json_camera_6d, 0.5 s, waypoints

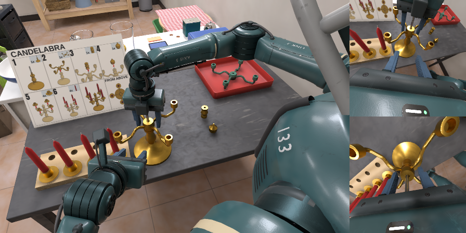R -82 20 675, 3 70 71, 100 5 -9, 53. L -105 96 540, 13 -17 98, 99 8 -12, 44. Base. Camera 635, -3 -70 -71
{"right": {"position": [-0.082, 0.020, 0.675], "rotation": [0.094, -0.711, 0.697, 0.995, 0.045, -0.088], "gripper": 0.053}, "left": {"position": [-0.105, 0.096, 0.540], "rotation": [0.054, -0.982, -0.182, 0.990, 0.077, -0.121], "gripper": 0.044}, "base": [0.000, 0.000, 0.000]}

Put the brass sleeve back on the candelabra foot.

{"right": {"position": [-0.079, -0.054, 0.607], "rotation": [0.095, -0.712, 0.696, 0.995, 0.046, -0.088], "gripper": 0.053}, "left": {"position": [-0.105, 0.096, 0.540], "rotation": [0.054, -0.982, -0.182, 0.990, 0.077, -0.120], "gripper": 0.044}, "base": [0.000, 0.000, 0.000]}
